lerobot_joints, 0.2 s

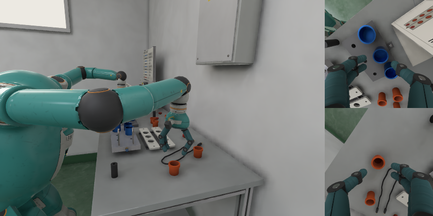R joints 91 65 -62 83 94 -96 -96, 546 -273 101, -2 3 -100, -71 71 3, 54, tips 0 -36 145, 12 35 147, -12 35 147. L joints 82 98 -64 111 -76 86 89, 409 390 105, -2 -3 -100, 57 82 -3, 55, tips 0 37 145, 12 -35 146, -12 -36 147. Torso joints 456. Base. Camera 313 -817 390, 31 93 -22, 95 -31 2
{"right_j1.pos": 91.0, "right_j2.pos": 64.6, "right_j3.pos": -62.5, "right_j4.pos": 82.9, "right_j5.pos": 93.9, "right_j6.pos": -96.0, "right_j7.pos": -96.2, "right_grip.pos": 43, "right_thumb_x.pos": 0.0, "right_thumb_y.pos": -35.7, "right_thumb_z.pos": 145.0, "right_index_x.pos": 11.5, "right_index_y.pos": 35.1, "right_index_z.pos": 146.8, "right_middle_x.pos": -11.5, "right_middle_y.pos": 35.1, "right_middle_z.pos": 146.8, "left_j1.pos": 82.1, "left_j2.pos": 98.3, "left_j3.pos": -63.8, "left_j4.pos": 111.2, "left_j5.pos": -75.9, "left_j6.pos": 86.0, "left_j7.pos": 89.0, "left_grip.pos": 44, "left_thumb_x.pos": 0.0, "left_thumb_y.pos": 36.6, "left_thumb_z.pos": 144.9, "left_index_x.pos": 11.5, "left_index_y.pos": -35.5, "left_index_z.pos": 146.2, "left_middle_x.pos": -11.5, "left_middle_y.pos": -35.7, "left_middle_z.pos": 146.5, "t1.pos": 455.8, "forward.pos": 0.0, "left.pos": 0.0, "turn_left.pos": 0.0}

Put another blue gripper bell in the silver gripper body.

{"right_j1.pos": 91.0, "right_j2.pos": 64.6, "right_j3.pos": -62.5, "right_j4.pos": 82.9, "right_j5.pos": 93.9, "right_j6.pos": -96.0, "right_j7.pos": -96.2, "right_grip.pos": 42, "right_thumb_x.pos": 0.0, "right_thumb_y.pos": -36.0, "right_thumb_z.pos": 145.0, "right_index_x.pos": 11.5, "right_index_y.pos": 34.7, "right_index_z.pos": 146.1, "right_middle_x.pos": -11.5, "right_middle_y.pos": 34.7, "right_middle_z.pos": 146.1, "left_j1.pos": 81.7, "left_j2.pos": 98.8, "left_j3.pos": -63.9, "left_j4.pos": 110.9, "left_j5.pos": -76.1, "left_j6.pos": 85.8, "left_j7.pos": 88.3, "left_grip.pos": 44, "left_thumb_x.pos": 0.0, "left_thumb_y.pos": 36.9, "left_thumb_z.pos": 145.0, "left_index_x.pos": 11.5, "left_index_y.pos": -35.2, "left_index_z.pos": 146.2, "left_middle_x.pos": -11.5, "left_middle_y.pos": -35.3, "left_middle_z.pos": 146.6, "t1.pos": 455.8, "forward.pos": 0.0, "left.pos": 0.1, "turn_left.pos": 0.0}
